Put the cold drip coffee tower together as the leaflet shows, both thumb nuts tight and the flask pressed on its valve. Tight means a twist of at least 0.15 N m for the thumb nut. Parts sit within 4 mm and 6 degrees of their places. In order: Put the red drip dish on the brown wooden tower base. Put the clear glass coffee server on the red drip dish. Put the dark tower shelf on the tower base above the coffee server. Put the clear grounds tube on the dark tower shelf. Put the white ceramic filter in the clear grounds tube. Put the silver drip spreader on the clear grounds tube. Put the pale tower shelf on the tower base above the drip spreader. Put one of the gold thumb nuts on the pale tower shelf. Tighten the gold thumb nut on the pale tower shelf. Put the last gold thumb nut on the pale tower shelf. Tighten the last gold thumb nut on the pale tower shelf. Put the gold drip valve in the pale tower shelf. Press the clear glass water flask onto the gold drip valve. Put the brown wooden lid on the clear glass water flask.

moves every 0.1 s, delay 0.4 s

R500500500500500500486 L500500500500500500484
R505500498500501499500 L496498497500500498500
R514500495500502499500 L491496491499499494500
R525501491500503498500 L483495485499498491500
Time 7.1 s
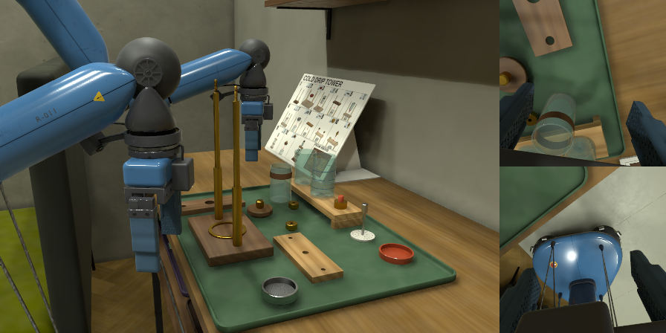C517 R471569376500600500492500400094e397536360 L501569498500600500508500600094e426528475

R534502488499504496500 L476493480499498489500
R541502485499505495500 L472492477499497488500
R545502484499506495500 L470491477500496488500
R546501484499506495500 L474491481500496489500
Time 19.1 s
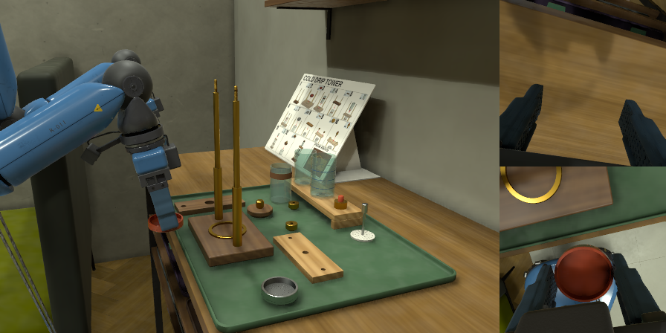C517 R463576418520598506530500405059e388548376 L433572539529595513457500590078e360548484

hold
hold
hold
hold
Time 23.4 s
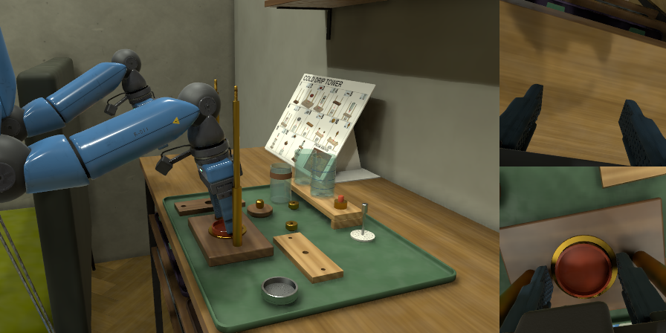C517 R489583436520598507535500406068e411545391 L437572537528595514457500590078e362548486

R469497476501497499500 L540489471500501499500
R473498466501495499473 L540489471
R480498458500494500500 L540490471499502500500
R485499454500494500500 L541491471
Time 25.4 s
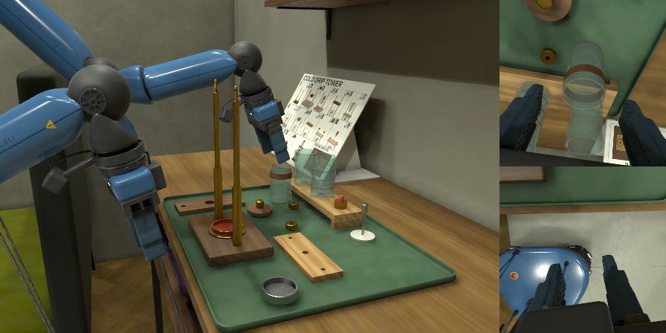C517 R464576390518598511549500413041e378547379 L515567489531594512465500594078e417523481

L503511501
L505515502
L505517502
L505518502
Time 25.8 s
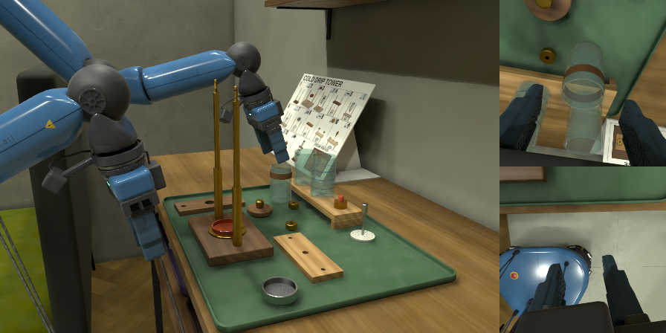C517 R464576389518598511549500413041e378547379 L515567489532594512465500594078e417523481

L506516502
L505512502
L502509501
L501504500
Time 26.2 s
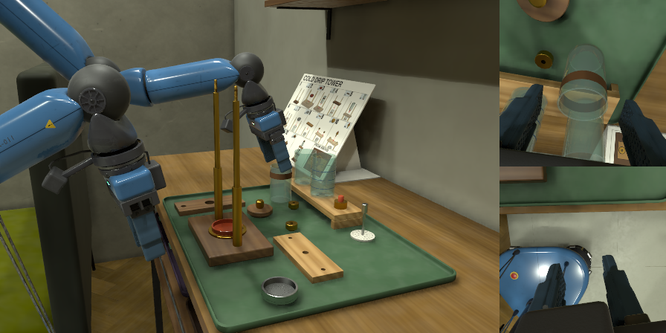C517 R464576390518598511549500413041e378547379 L517575490532594512465500594078e418522481

hold
hold
L500500500500501500460
L500500500500501500460
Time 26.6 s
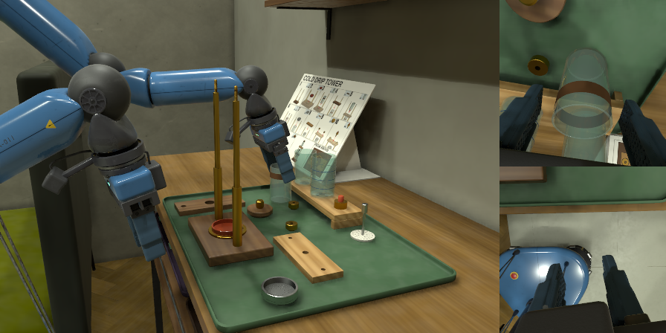C517 R464576390518598511549500413041e378547379 L518580490532594512465500594078e420520482

L500500500500500500460
hold
hold
L500499500500500500460
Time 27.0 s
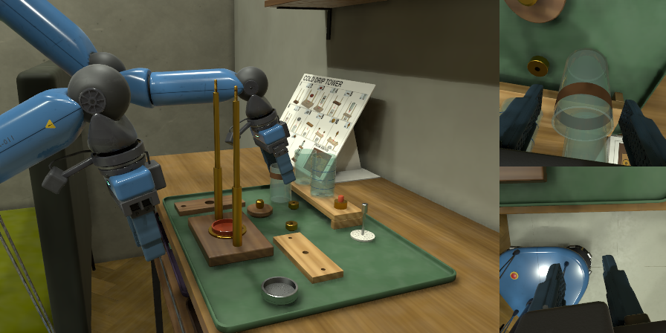C517 R464576389518598511549500413041e378547379 L519580490532594512466500594078e420520482

L499499500500500500460
L499499500500500500490
L500500500500500500490
L500499500500500500490
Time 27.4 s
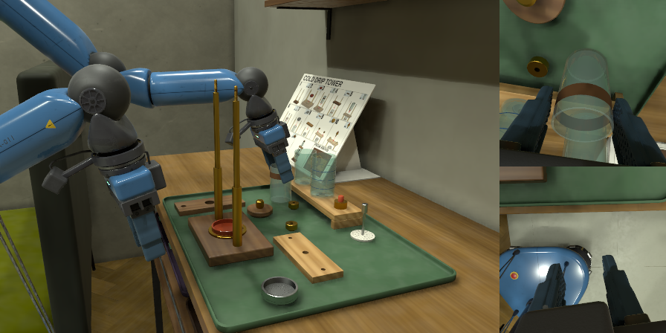C517 R464576390518598511549500413041e378547379 L518580490532594512465500594052e420520482

hold
hold
hold
hold
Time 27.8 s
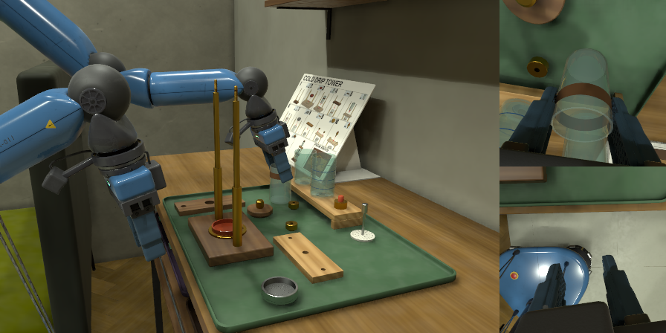C517 R464576390518598511549500413041e378547379 L518580490532594512465500594052e420520482

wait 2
L500491500
L500481500
L500474498500499500500
L501469495
L503462488500498500500
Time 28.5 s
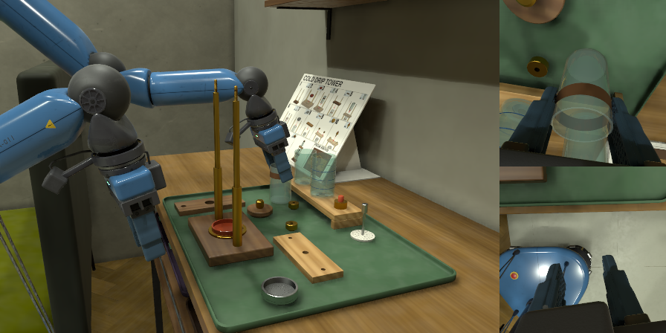C517 R464576390518598511549500413041e378547379 L518579490532594512465500594052e420520482

L505458480499497501500
L506458473
L506460469500499501500
L504461467500499501500
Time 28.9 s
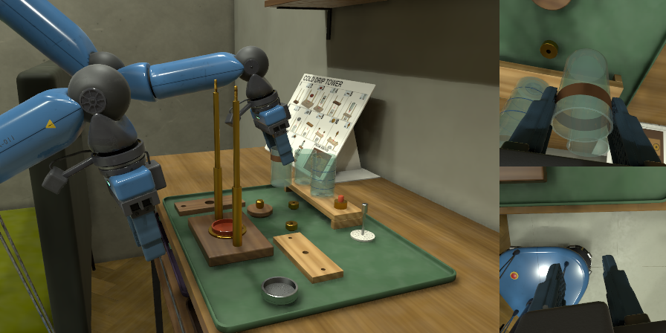C517 R464576390518598511549500413041e378547379 L519562487532594512463500593052e421519480

L501463466
L497470465499500501500
L493480465499501501500
L489497465500502500500
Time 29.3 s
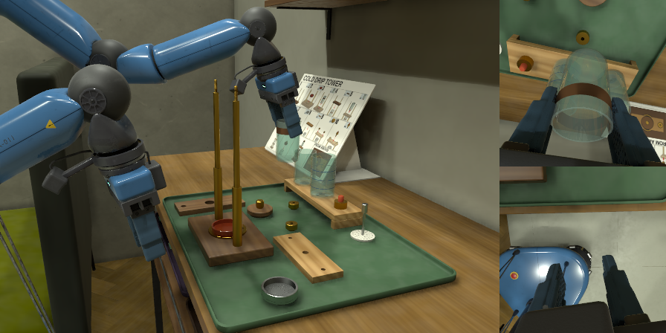C517 R464576389518598511549500413041e378547379 L522545473530595512461500592052e427511474

L486514466
L483526468501501499500
L482531470501502499500
L480529475500502499500
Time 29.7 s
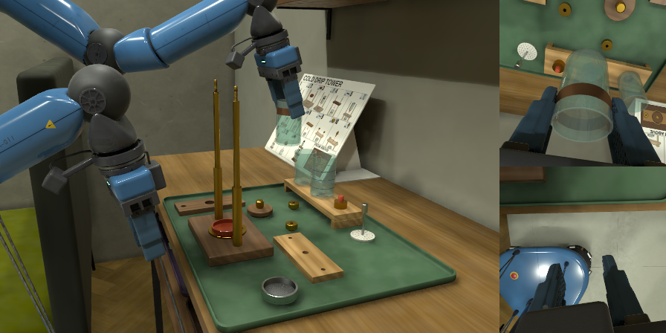C517 R464576389518598511549500413041e378547379 L518539457529595511463500593052e427509466

L478525481500501498500
L472523486
L465523487
L463523487
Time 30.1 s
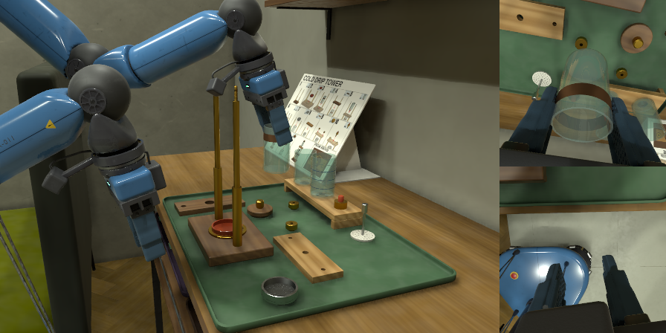C517 R464576389518598511549500413041e378547379 L510552444531594512465500594052e419518461

L465523487
L475521491
L486518495
L495511498
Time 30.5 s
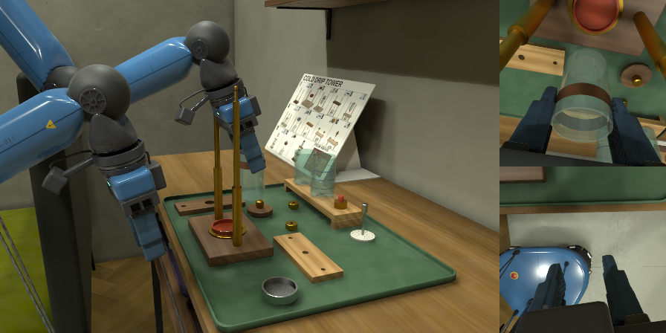C517 R464576390518598511549500413041e378547379 L495563438532594512465500594052e406529460

hold
hold
hold
hold
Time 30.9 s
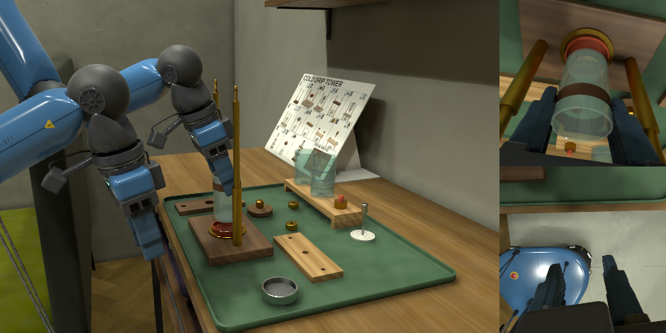C517 R464576389518598511549500413041e378547379 L490569436532594512465500594052e399533460

hold
L499499500
hold
hold
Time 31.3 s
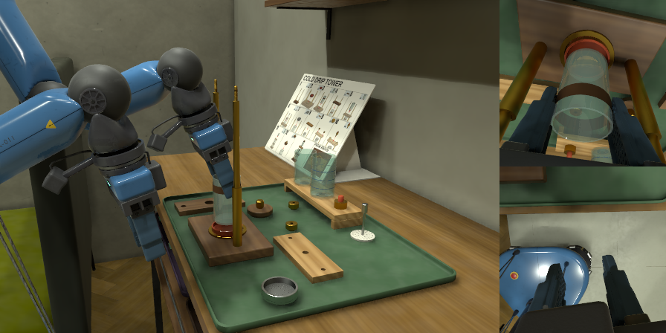C517 R464576389518598511549500413041e378547379 L490569436532594512465500594052e400533460

hold
L500501500
L500504500
L500505500
L499505500
L499504500
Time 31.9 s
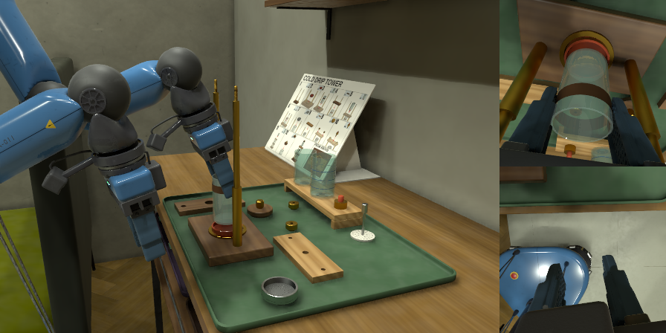C517 R464576389518598511549500413041e378547379 L490570436532594512465500594052e399533460

L500504500
L500505500
L500504500
L500502500
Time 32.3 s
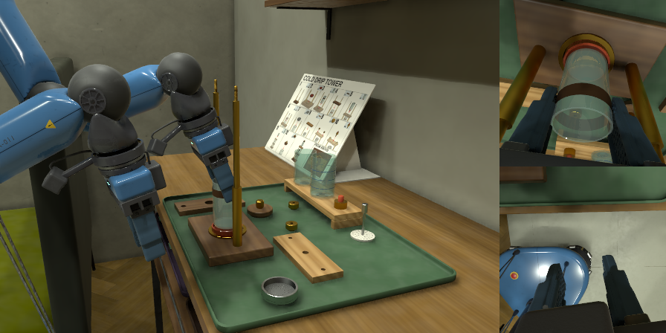C517 R464576390518598511549500413041e378547379 L489572436532594512465500594052e399534461

hold
hold
hold
L500499500500500500515
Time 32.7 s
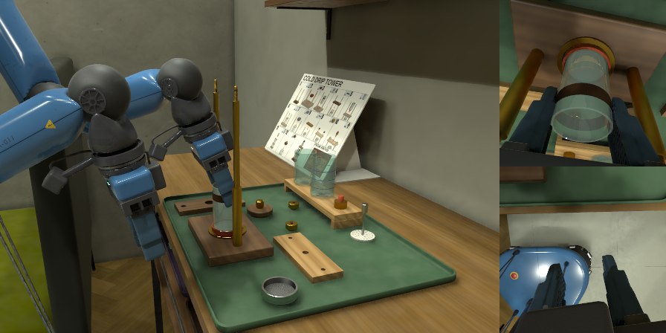C517 R464576389518598511549500413041e378547379 L490574436532594512465500594052e399534461

L500500500500500500510
hold
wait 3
L498494500
L495484498
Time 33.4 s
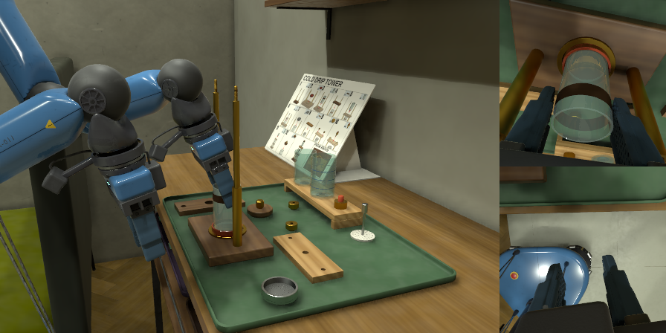C517 R464576389518598511549500413041e378547379 L490574436532594512465500594062e399534461

L492476497
L490471496
L486474495
L481481494
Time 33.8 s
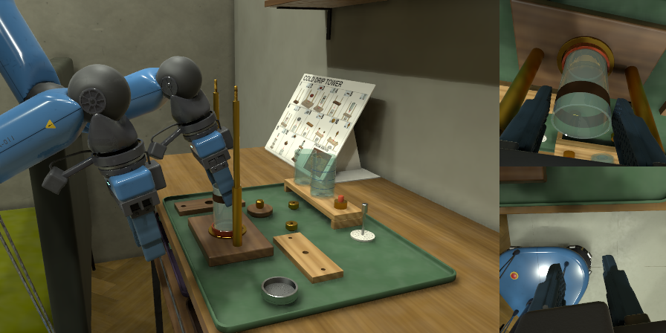C517 R464576390518598511549500413041e378547379 L488569436532594512465500594062e398534460

L477492497501500498520
L476501503502501495500
L474509514503501492500
L471516524503501491500
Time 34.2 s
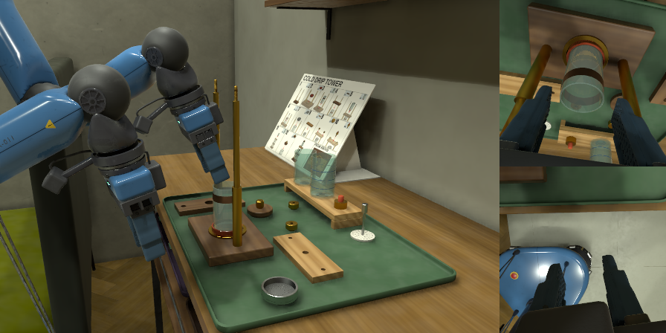C517 R464576389518598511549500413041e378547379 L482560433532594512465500594062e397535459

L470521532504499490500
L473523538505496488500
L478524541505495487500
L484525543505496486500
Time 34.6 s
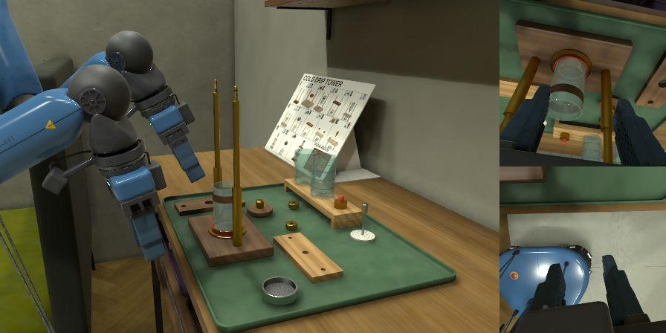C517 R464576389518598511549500413041e378547379 L469564441544588515466501594082e381543466

L489526543506498486500
L492527541506500486500
L497524534506501487500
L505518523505501489500
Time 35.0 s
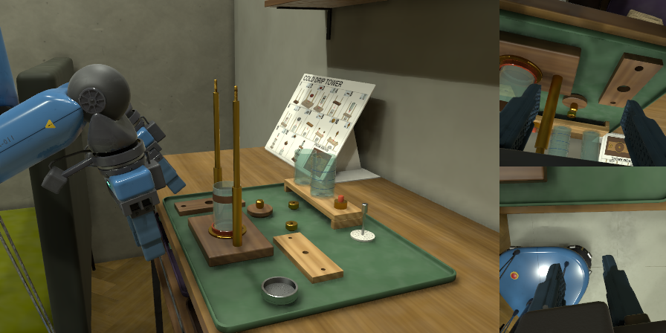C517 R464576390518598511549500413041e378547379 L460574457558578524461501592082e358548478

L507512512503501492500
L504505504
L502501500
hold
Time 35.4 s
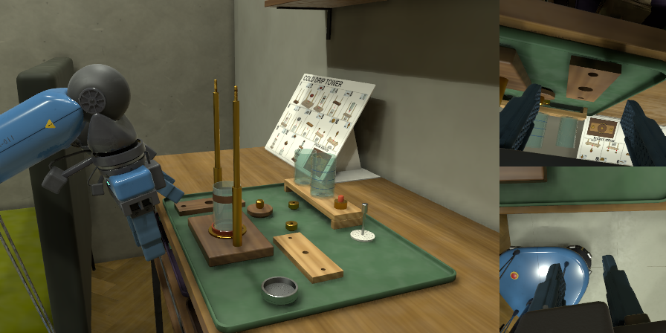C517 R464576390518598511549500413041e378547379 L459585472573562530462500592082e343547485

hold
L505504502
L510509504
L514512505
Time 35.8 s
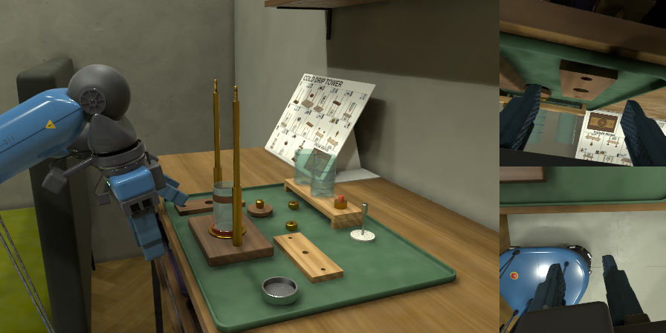C517 R464576389518598511549500413041e378547379 L460585473574561530462500593082e342547485

L515512506501499500500
L513510505
L508507503500500500500
L504503502
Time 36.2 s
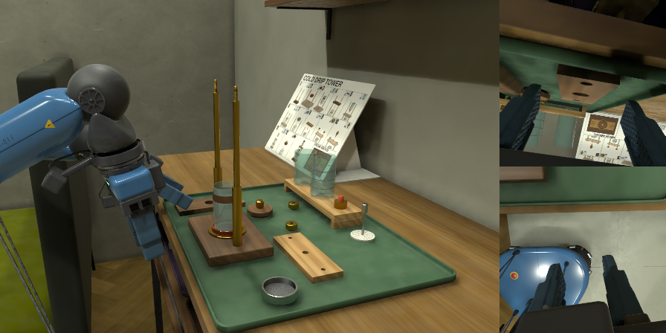C517 R464576390518598511549500413041e378547379 L464589474574561530462500593082e345548483

hold
hold
L500500500500500500460
L500500500500500500460
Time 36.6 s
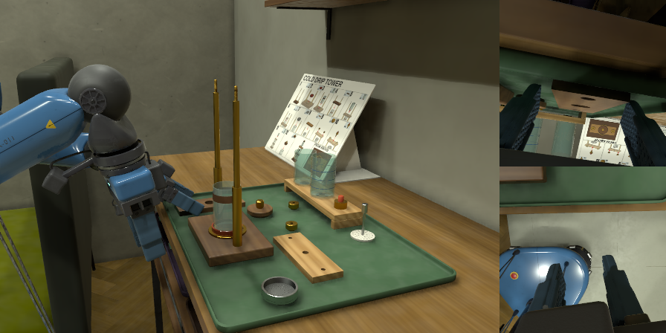C517 R464576390518598511549500413041e378547379 L468592476574560531462500592082e349548482

L500500500500500500460
hold
L500500500500500500460
L500499500500500500460
L500499500500500500490
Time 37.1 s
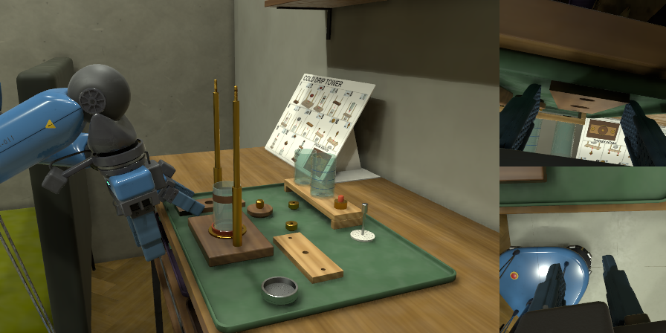C517 R464576389518598511549500413041e378547379 L468592476574560531462500592065e349548482

L500500500500500500490
L500500500500500500490
hold
hold
hold
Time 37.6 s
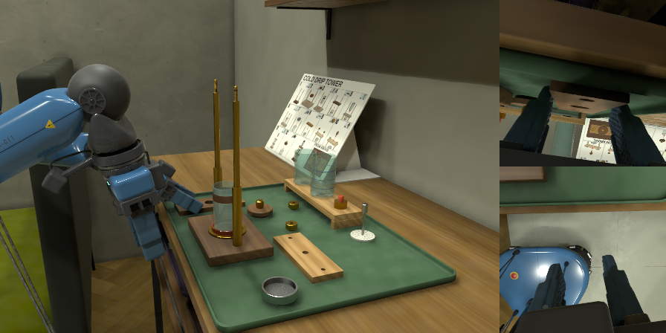C517 R464576390518598511549500413041e378547379 L468592476574560531462500592057e349548482

hold
L500491499
L500481499500501500500
L501474499500505500500
L502469498500509499500
L505462496500513499500
L509455495500516499500
L512452495500517499500
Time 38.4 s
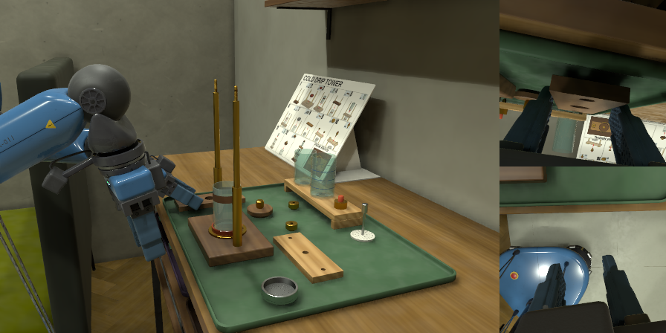C517 R464576390518598511549500413041e378547379 L468587476574561529463500593057e348548482

L514452495500517499500
L516452494501516499500
L516453493501516500500
L515453493500516500500
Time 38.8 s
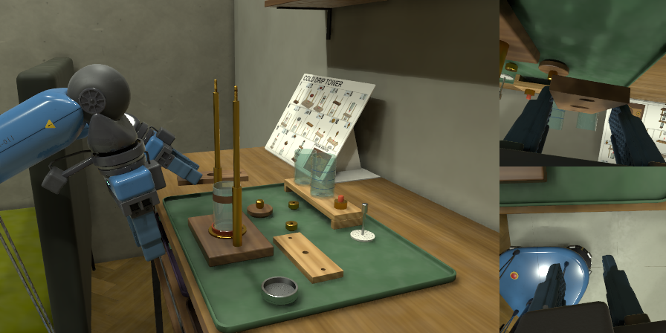C517 R464576390518598511549500413041e378547379 L471569474579560513484500599057e348548481

L515454494500517500500
L514454494500519500500
L513452492500521500500
L512454490500523500500
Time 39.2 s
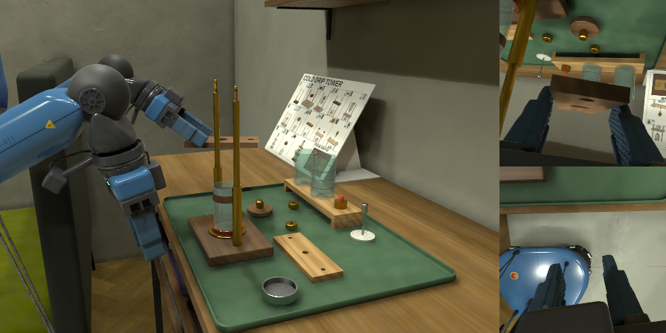C517 R464576389518598511549500413041e378547379 L479545471580560490513500599057e361548480

L511457487500525500500
L509460483500525500500
L505463479500525500500
L501467471500525500500
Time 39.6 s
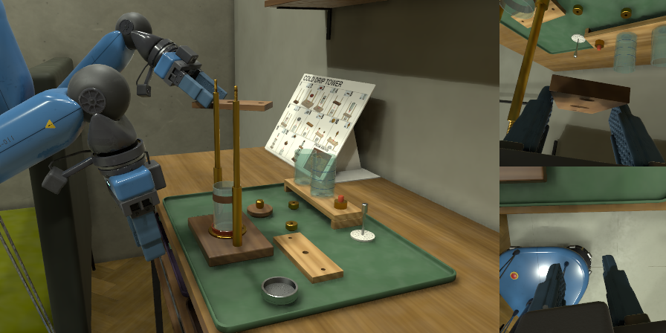C517 R464576390518598511549500413041e378547379 L484527468574560468539500592057e383543483

L499472464500525501500
L498483463500524501500
L496496468500521500500
L496510480499515500500
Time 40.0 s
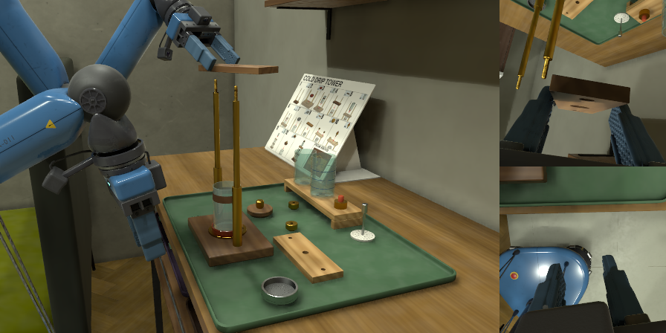C517 R464576390518598511549500413041e378547379 L487510460556560443572499570057e404533486

L497520491499510500500
L498523497500505500500
L499520500
L500512501500500500500
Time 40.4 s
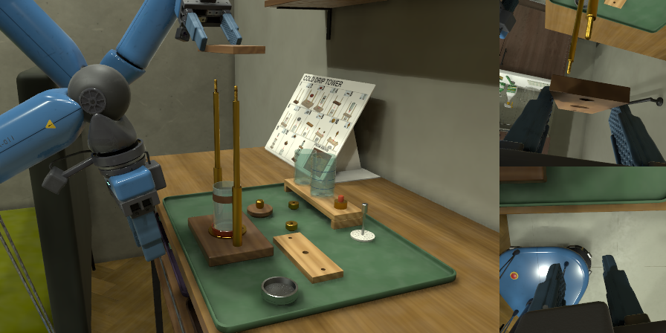C517 R464576389518598511549500413041e378547379 L486505445533561428591500541057e412527484

hold
hold
hold
L499500500
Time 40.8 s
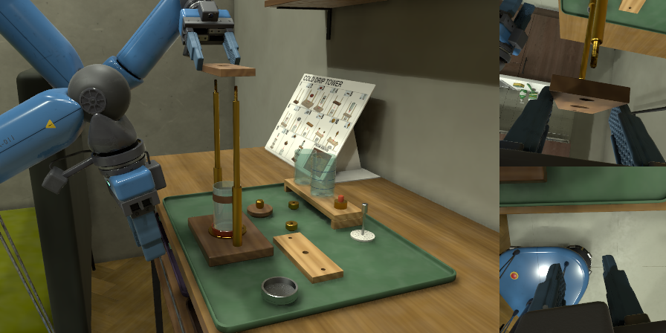C517 R464576390518598511549500413041e378547379 L486514444528561425594500535057e408530484

L500502500
L500503500500500499500
L500504499
L500505499
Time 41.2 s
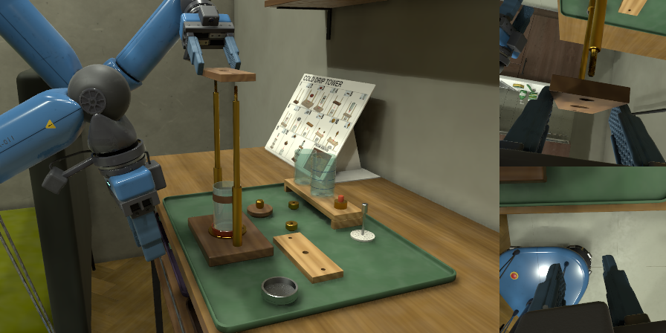C517 R464576389518598511549500413041e378547379 L486514443528561425594500535057e408530484

L500505500
L500505500
L500505500
L500504500
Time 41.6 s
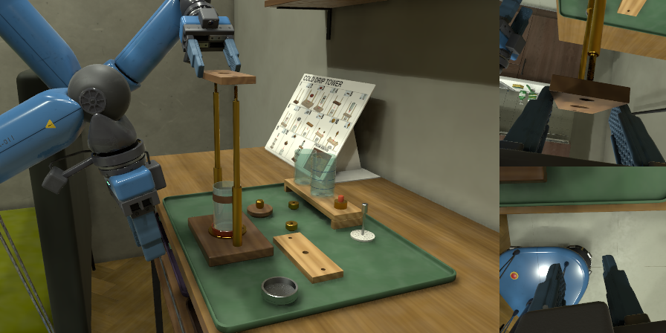C517 R464576390518598511549500413041e378547379 L486516443528560425594500535057e407531483

L500504500
L499505500
L499505500
L500504500
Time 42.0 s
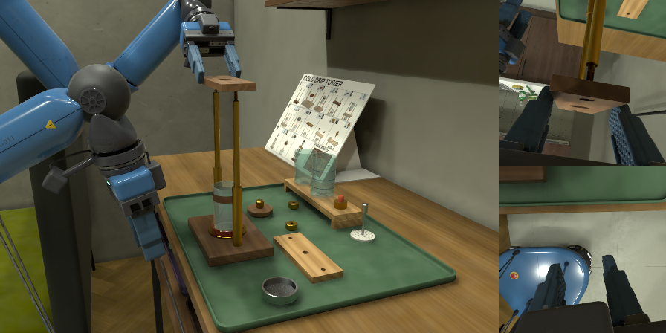C517 R464576390518598511549500413041e378547379 L486519443528560425594499535057e406532483

hold
hold
hold
L500501500
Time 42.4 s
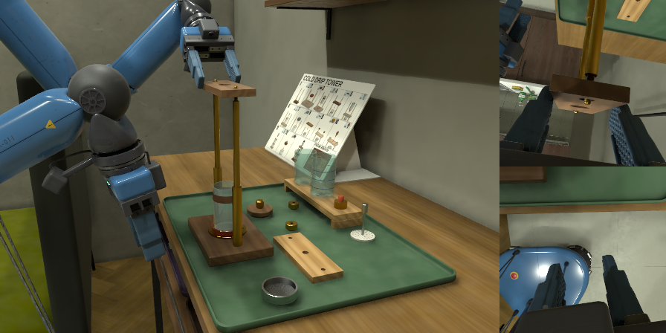C517 R464576389518598511549500413041e378547379 L486521443528560425594499535057e405533483

L500503501
L500504501
L500502500499500500500
L500501500
L500500501
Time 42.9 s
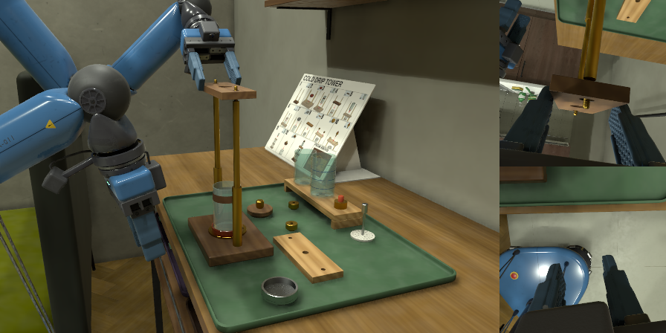C517 R464576389518598511549500413041e378547379 L486522443528560426594499535057e405533483

hold
L499499501
hold
L499500499
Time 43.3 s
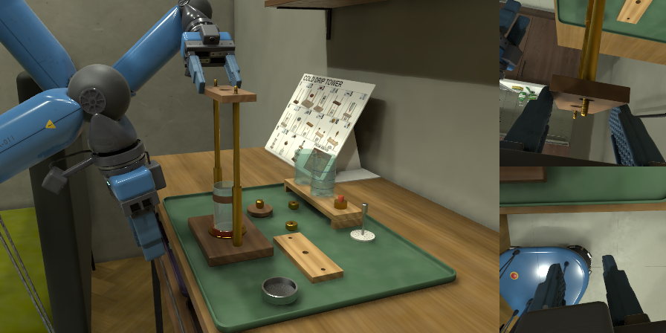C517 R464576389518598511549500413041e378547379 L486523443528560425594500535057e404533483

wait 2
L500500499
hold
L501499500
hold
L500501500
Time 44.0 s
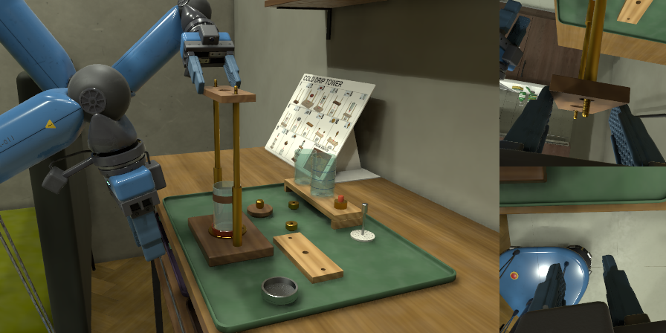C517 R464576390518598511549500413041e378547379 L486523443528560425594500535057e404533483

L499503500
L499504500
L499504500
hold
L500501500
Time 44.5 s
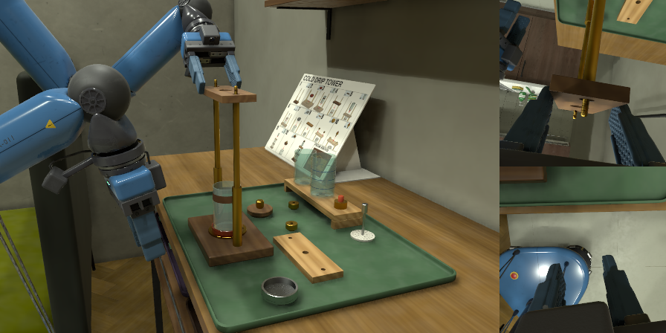C517 R464576390518598511549500413041e378547379 L486523443528560425594500535057e404533483

hold
hold
hold
L499506501
